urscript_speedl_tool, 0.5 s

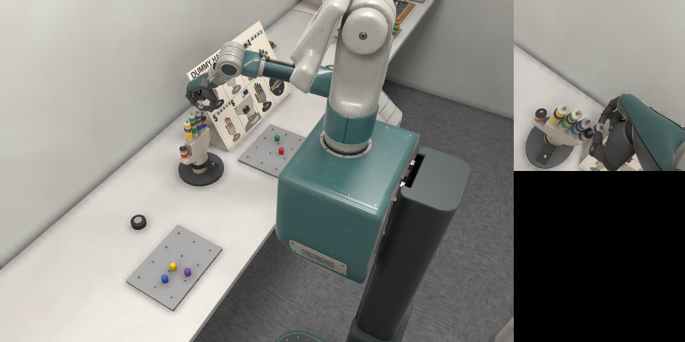R -164 824 1066, -1 100 -2, -85 0 53, 5, tips 18 32 106, 18 60 108, 6 45 63, -10 42 56, -22 42 51. Base. Camera 1809, 0 71 70, 100 0 0

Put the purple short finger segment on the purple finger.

speedl(in_tool([0.002, -0.001, 0.006, -0.03, -0.01, -0.03]), a=5)
rq_move(255)
set_thumb([0.000, 0.000, 0.000])
set_index([0.000, 0.000, 0.000])
set_middle([0.000, 0.000, 0.000])
set_ring([0.000, 0.000, 0.000])
set_little([0.000, 0.000, 0.000])
set_base([0.000, 0.000, 0.000])
